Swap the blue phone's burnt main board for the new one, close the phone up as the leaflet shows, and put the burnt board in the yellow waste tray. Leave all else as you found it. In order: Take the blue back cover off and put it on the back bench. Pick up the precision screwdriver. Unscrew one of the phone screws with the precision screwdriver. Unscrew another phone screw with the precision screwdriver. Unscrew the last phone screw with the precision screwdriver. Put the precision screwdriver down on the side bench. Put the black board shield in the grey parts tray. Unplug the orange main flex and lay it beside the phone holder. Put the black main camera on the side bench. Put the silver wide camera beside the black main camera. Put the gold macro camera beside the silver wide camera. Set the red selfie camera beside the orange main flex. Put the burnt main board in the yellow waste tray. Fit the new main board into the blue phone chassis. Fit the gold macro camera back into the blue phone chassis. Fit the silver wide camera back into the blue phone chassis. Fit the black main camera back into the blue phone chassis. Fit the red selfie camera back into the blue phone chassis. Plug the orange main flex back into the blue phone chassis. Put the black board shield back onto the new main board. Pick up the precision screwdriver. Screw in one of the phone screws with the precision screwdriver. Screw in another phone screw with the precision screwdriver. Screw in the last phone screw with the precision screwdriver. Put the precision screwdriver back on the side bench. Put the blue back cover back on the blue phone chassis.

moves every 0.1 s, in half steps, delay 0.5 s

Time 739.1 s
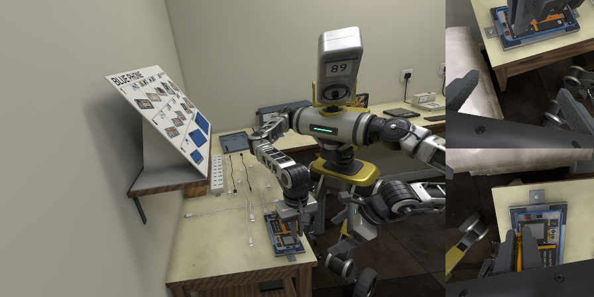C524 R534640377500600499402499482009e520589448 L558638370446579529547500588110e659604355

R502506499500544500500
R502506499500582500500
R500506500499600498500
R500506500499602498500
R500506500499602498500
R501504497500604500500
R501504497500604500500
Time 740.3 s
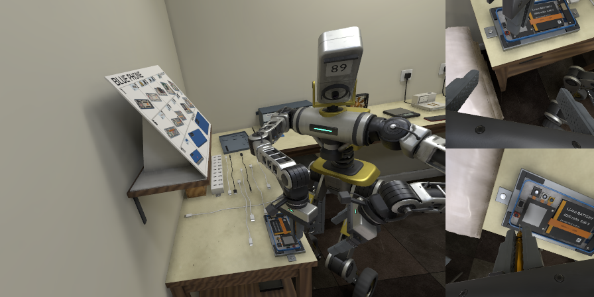C524 R534640377499600500457500590009e520589448 L558638370446579529547500588110e659604355

R501504502500602500500
R500504500501596497500
R500504500501560497500
R501504502500520500500
hold
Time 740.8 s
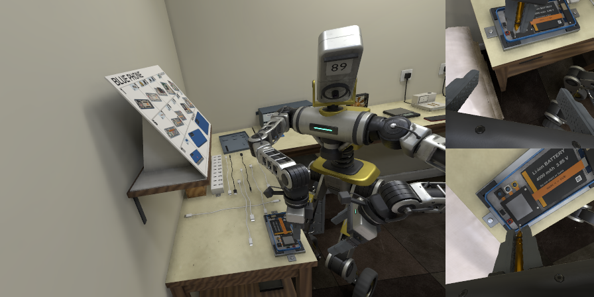C524 R534640377499600499552501585009e520591448 L558638370446579529547500588110e659603355

hold
R500502500
R500500500
R500498500
R500496500500494500500
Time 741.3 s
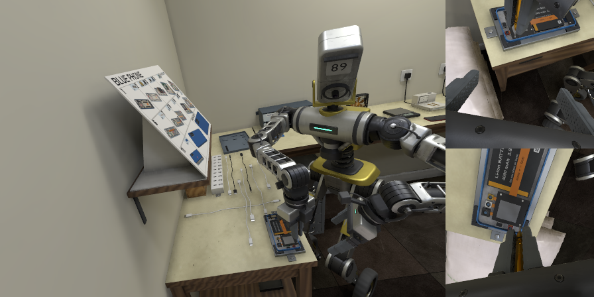C524 R534640377499600499584501553009e520591448 L558638370446579529547500588110e659603355

R500498500500456500500
R500500500500414500500
R500500500500398500500
R500500500501396502500
R500500500501394502500
R500500500500394500500
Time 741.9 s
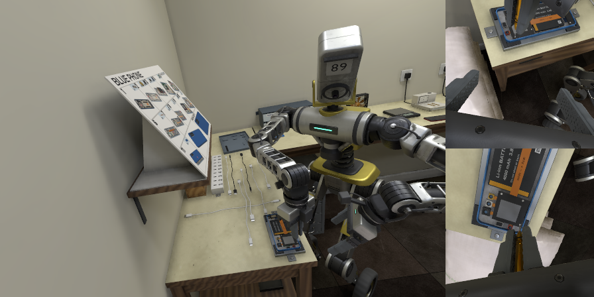C524 R534640377500600499576501565009e520591448 L558638370446579529547500588110e659603355

R500500500500394500500
R500498500500394500500
R502498499501394502500
R500500500501394502500
R500500500500396500500
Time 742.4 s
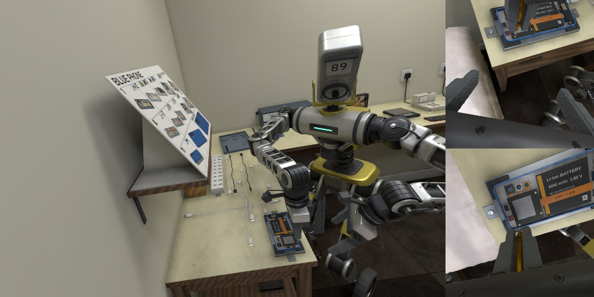C524 R534640377500600499486501599009e520589448 L558638370446579529547500588110e659603355

R498500501500396500500
R500500500500394500500
R500500500500394500500
R500500500501394502500
R500500500501394502500
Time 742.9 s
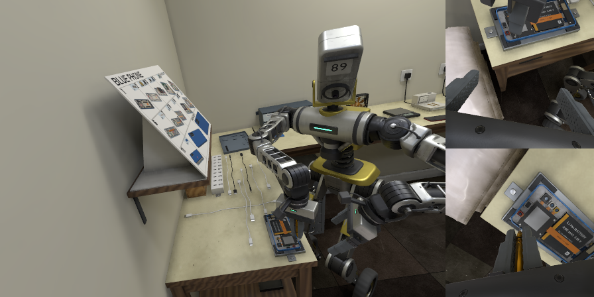C524 R534640377500600500408500540009e520588448 L558638370446579529547500588110e659603355

R500500500502394499500e502506499
R500500500502394499500
R502500499500396500500
R500500500500396500500
R500502500500394500500
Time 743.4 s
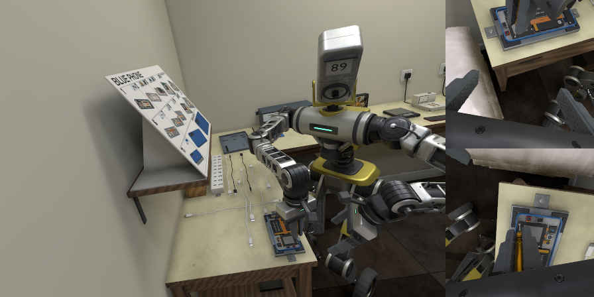C524 R534640377499600500418499443009e520588448 L558638370446579529547500588110e659603355

R499500498500394500500
R500500500501394502500
R500500500501394502500
R500500500500394500500
R500500500500394500500
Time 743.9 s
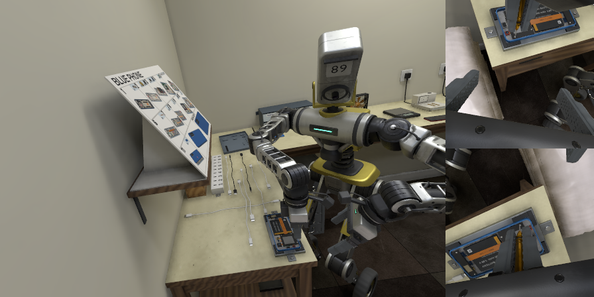C524 R534640377500600500505500400009e520588448 L558638370446579529547500588110e659604355

R500500500500396500500
R500500500501402502500
R498500501501440502500
R500500500500480500500
hold
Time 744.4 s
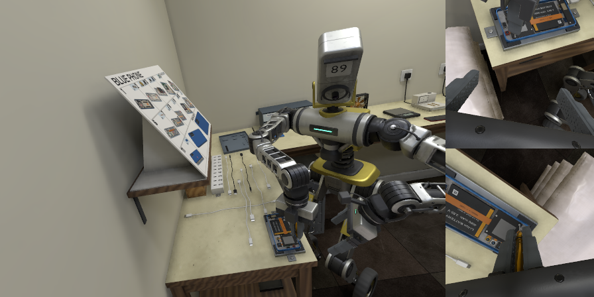C524 R534640377499600499588500452009e520588448 L558638370446579529547500588110e659604355

hold
hold
hold
hold
R501500502
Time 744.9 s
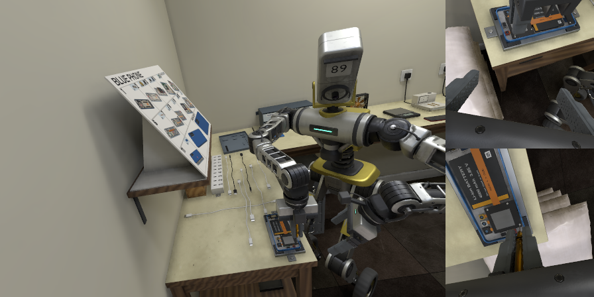C524 R534640377499600499600501497009e520587448 L558638370446579529547500588110e659604355

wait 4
R500502500
R500504500
R500506500500506500500
R500506500500544500500
R498504501500584500500
R500504500500602500500
R500504500500606500500
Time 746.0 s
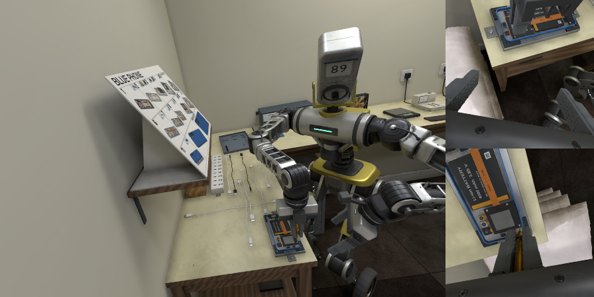C524 R534640377499600499600501497009e520588448 L558638370446579529547500588110e659604355

R500504500499608498500
R500504500499608498500
R500504500500606500500
R501504502500606500500
R499504503499606498500e498510501 Le498500501
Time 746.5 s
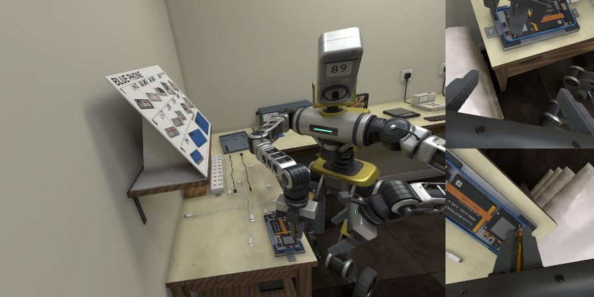C524 R534640377499600499572500431009e520588448 L558638370446579529547500588110e659604355

R499506503499606498500
R498506501502608499500
R500506500502608499500
R500506500500606500500
R500506500500606500500
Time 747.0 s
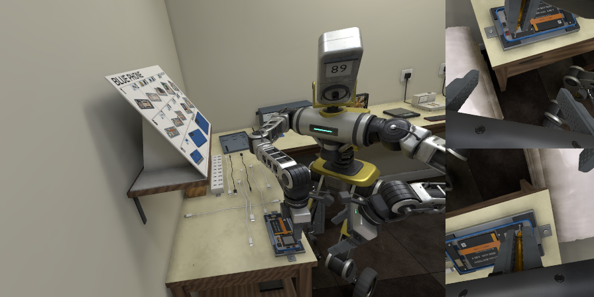C524 R534640377499600499479499402009e520588448 L558638370446579529547500588110e659604355

R500506500500606500500
R500506500500606500500
R501504502500606500500
R501504502499608498500
R501504502499608498500
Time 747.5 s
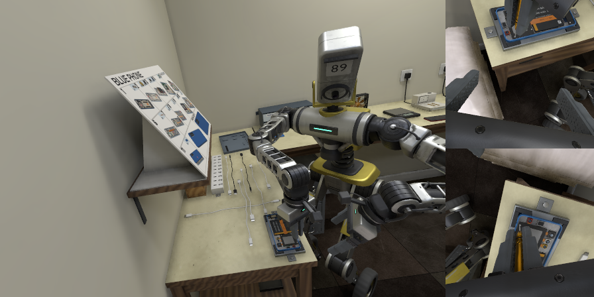C524 R534640377500600500403500476009e520589448 L558638370446579529547500588110e659604355

R501504502500606500500
R500504500502606499500
R499504503502606499500e504512498
R499504503500606500500
R501504502500606500500
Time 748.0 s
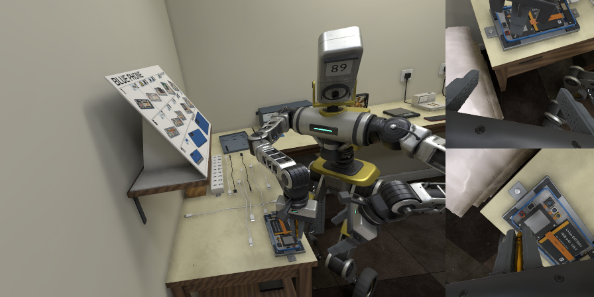C524 R534640377500600499422500562009e520589448 L558638370446579529547500588110e659604355

R500504500500606500500
R498504501500608500500
R500502500499606498500
R499502498499598498500
R499502498500560500500
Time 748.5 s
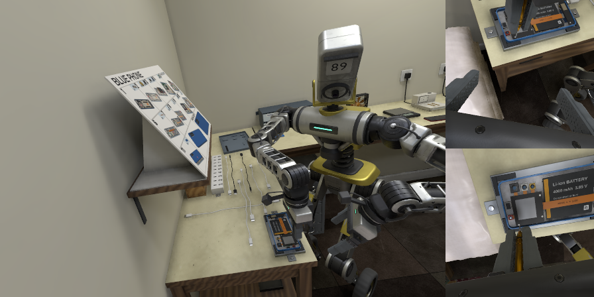C524 R534640377499600499511501599009e520591448 L558638370446579529547500588110e659603355

R498502501500520500500
hold
hold
R499500498501500502500
R499496498
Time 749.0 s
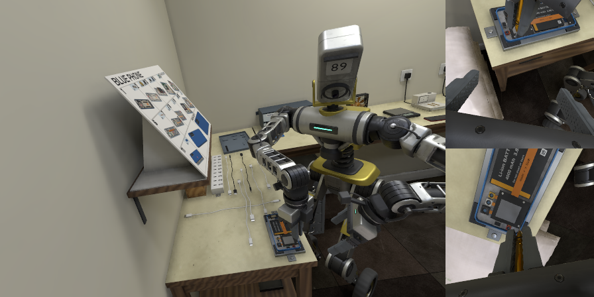C524 R534641377500600500583500556009e520592448 L558638370446579529547500588110e659603355

R499494498
R500494500498492501500
R500496500500454500500
R500498500500416500500
R502500499500398500500
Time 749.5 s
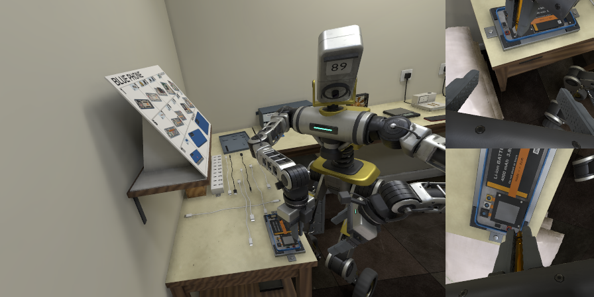C524 R534641377500600500584500554009e520592448 L558638370446579529547500588110e659603355

R502500499500394500500
R500500500500396500500
R500500500500396500500
R500500500501394502500
R500500500501394502500
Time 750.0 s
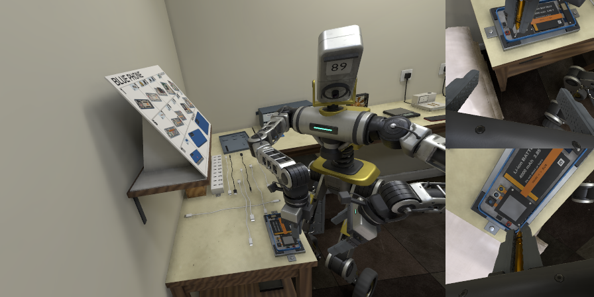C524 R534640377500600499544501590009e520590448 L558638370446579529547500588110e659603355

R500500500500394500500
R500500500500394500500
R500500500500396500500
R500500500500396500500
R500500500500394500500
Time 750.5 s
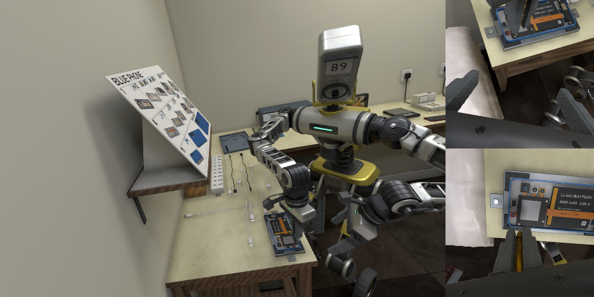C524 R534640377499600500447500585009e520589448 L558638370446579529547500588110e659603355

R500500500501394502500
R500500500501394502500
R500500500500394500500
R500500500502396499500
R500500500502396499500
